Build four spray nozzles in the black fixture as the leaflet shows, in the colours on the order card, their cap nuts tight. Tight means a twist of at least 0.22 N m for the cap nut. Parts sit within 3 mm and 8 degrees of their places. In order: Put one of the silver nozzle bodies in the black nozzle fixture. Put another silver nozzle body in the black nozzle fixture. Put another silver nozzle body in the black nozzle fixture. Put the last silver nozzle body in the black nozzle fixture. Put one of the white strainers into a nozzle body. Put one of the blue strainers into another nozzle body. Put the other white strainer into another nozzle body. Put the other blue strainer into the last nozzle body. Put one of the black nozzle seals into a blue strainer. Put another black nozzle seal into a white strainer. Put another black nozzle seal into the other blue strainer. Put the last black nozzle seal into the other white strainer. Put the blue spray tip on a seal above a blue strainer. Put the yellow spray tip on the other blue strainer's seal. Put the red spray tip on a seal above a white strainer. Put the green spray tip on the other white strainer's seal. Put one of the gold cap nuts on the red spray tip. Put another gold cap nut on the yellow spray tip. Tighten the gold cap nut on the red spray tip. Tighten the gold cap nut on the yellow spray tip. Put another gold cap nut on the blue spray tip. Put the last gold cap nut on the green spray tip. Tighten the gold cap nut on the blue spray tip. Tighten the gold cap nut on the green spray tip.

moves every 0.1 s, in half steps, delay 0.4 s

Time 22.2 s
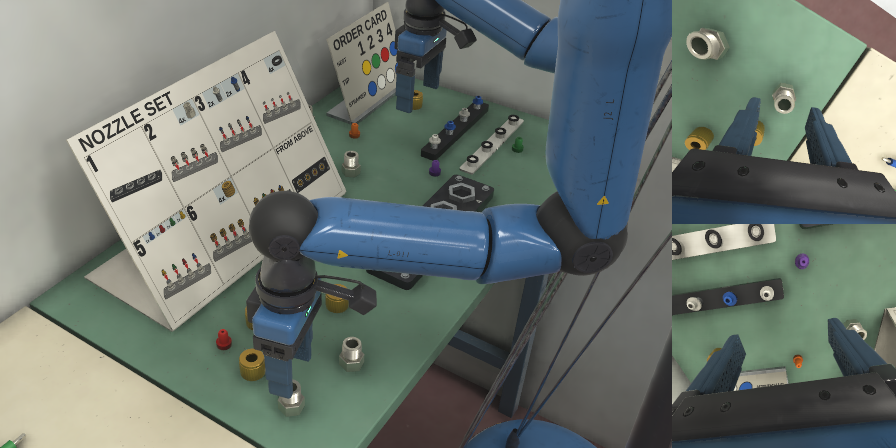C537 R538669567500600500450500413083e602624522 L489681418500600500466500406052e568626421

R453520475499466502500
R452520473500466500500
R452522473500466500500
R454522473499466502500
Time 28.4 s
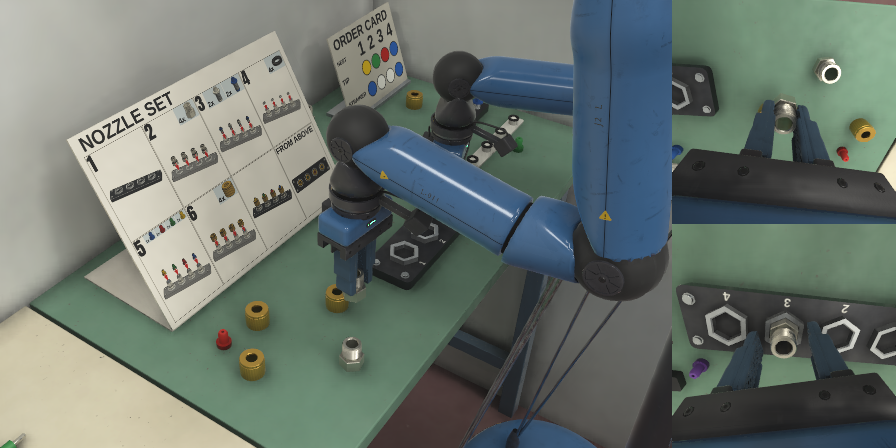C537 R548688515500600500469500405052e628627508 L509676453500600499434500425023e575625409

R487424518502504504500 L538512566501520498500
R468436539503508508500 L546514578501524498500
R448472566505514512500 L548514582501526498500
R435498584507518517500 L546514583501526498500
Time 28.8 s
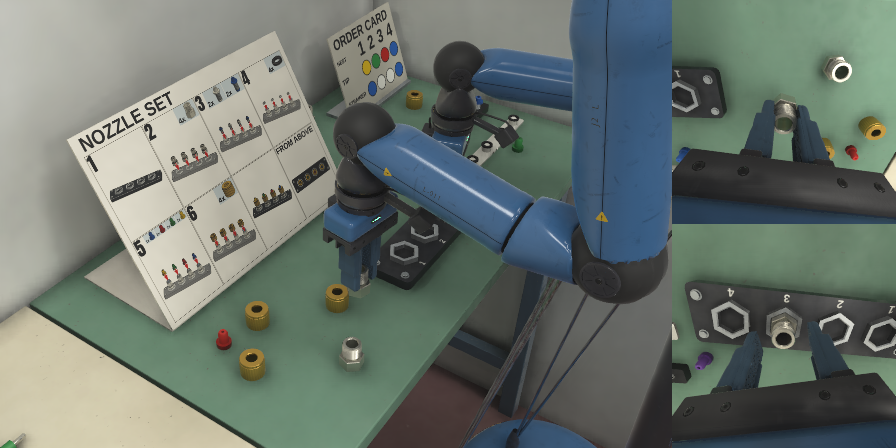C537 R548681516499600500469500405052e627627508 L512677459499600500429499429023e573625408

R433510588508518518500 L548514582501524498500
R433514588510518519500 L541512571501520498500
R433514588511520521500 L532508552500516500500
R433514588513520519500 L520504531500510500500
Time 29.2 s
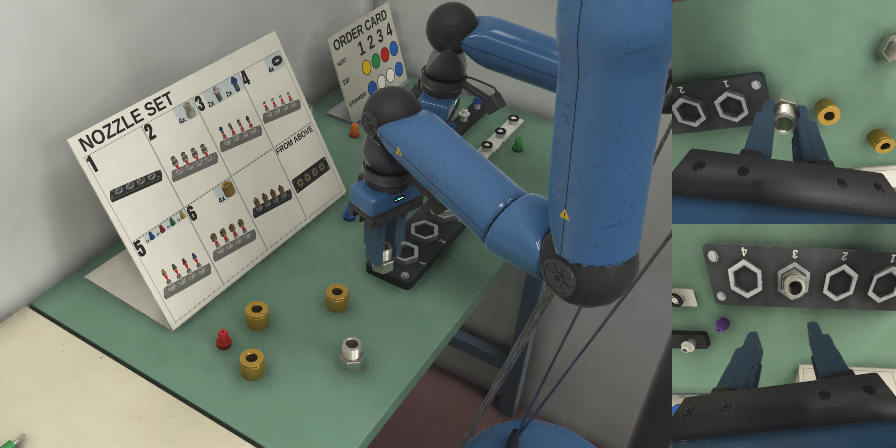C537 R537673529490599504460500408052e620627509 L523680477500600500417500444023e565626409

R433514588512518516500 L508502512501504498500
R433514588512518516500
R433514588514520518500
R433512588514518518500 L500498500
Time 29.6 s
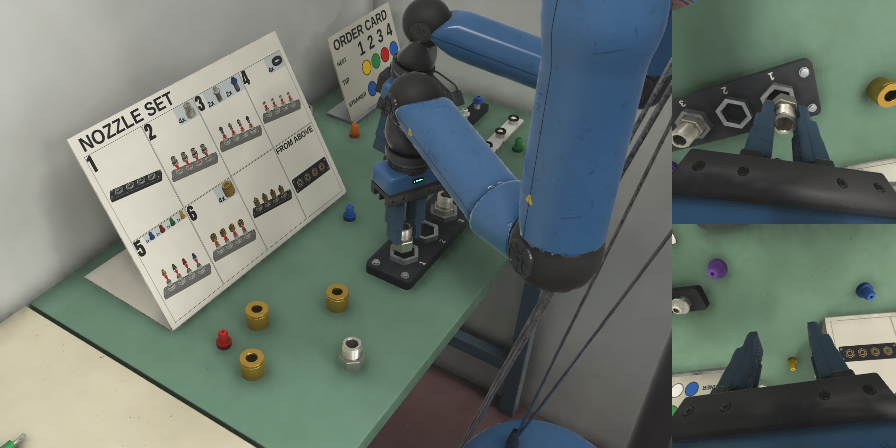C537 R523676548478597513447500415052e610626513 L530683489499600499411499454023e560627415

R433512588514518518500
R436512588515518516500
R438512586515518516500
R444510576514516515500
